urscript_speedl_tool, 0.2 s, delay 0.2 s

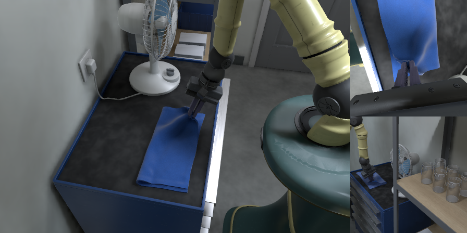R 60 723 670, -34 93 -15, -93 -32 16, 7. Camera 780, 0 74 67, 100 0 0

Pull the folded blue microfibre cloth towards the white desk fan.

speedl(in_tool([-0.018, -0.056, 0.025, 0.00, 0.00, 0.00]), a=5)
rq_move(241)
